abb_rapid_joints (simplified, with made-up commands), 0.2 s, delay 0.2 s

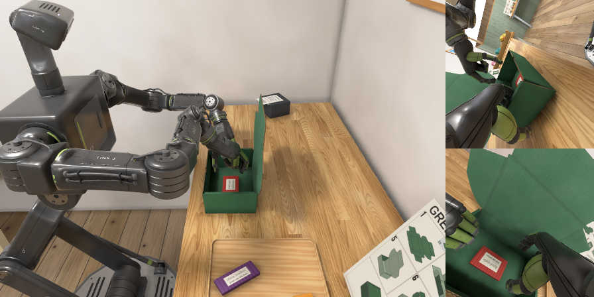R joints 87 7 -94 98 49 -87 94, 481 70 915, 0 0 -100, 100 -1 0, 68, tips 15 5 124, 23 88 125, 6 88 125, -10 40 66, -21 39 59. L joints 28 53 -29 98 96 -62 -85, 484 234 847, 43 -15 -89, 8 99 -13, 50, tips 15 -15 125, 21 -79 125, 4 -79 126, -13 -80 122, -27 -81 110. Torso joints 395. Base. Camera 509 -769 1543, -5 84 -55, 100 3 -5
T_ROB_R: MoveAbsJ [87.1,7.1,-94.5,97.5,49.3,-87.2,93.6], v10, fine, tool0;
T_ROB_R: g_MoveTo 67.9;
T_ROB_R: Set_thumb [15.4,5.3,124.5];
T_ROB_R: Set_index [23.4,88.2,125.2];
T_ROB_R: Set_middle [6.4,88.3,125.2];
T_ROB_R: Set_ring [-9.8,40.1,66.0];
T_ROB_R: Set_little [-20.9,38.9,59.5];
T_ROB_L: MoveAbsJ [27.5,53.2,-29.0,98.4,95.6,-62.0,-85.3], v10, fine, tool0;
T_ROB_L: g_MoveTo 49.6;
T_ROB_L: Set_thumb [15.2,-14.6,124.5];
T_ROB_L: Set_index [21.1,-79.0,125.1];
T_ROB_L: Set_middle [4.1,-79.3,125.7];
T_ROB_L: Set_ring [-12.7,-79.8,121.9];
T_ROB_L: Set_little [-27.0,-81.2,109.6];
Set_torso [394.6];
Set_base [0.0,0.0,0.0];

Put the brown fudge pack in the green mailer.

T_ROB_R: MoveAbsJ [86.8,19.9,-94.0,108.4,48.5,-90.0,96.4], v300, fine, tool0;
T_ROB_R: Set_thumb [15.4,5.0,124.5];
T_ROB_R: Set_index [23.4,88.7,125.2];
T_ROB_R: Set_middle [6.4,88.9,125.2];
T_ROB_R: Set_ring [-9.9,40.0,66.1];
T_ROB_R: Set_little [-20.6,38.9,59.5];
T_ROB_L: MoveAbsJ [26.8,52.8,-29.1,97.5,95.6,-61.5,-86.5], v20, fine, tool0;
T_ROB_L: g_MoveTo 49.9;
T_ROB_L: Set_thumb [15.5,-14.7,124.5];
T_ROB_L: Set_index [21.1,-79.2,125.1];
T_ROB_L: Set_middle [4.2,-79.4,125.6];
T_ROB_L: Set_ring [-12.7,-80.0,122.0];
T_ROB_L: Set_little [-27.1,-81.3,109.6];
Set_torso [402.9];
Set_base [0.0,-0.1,0.0];
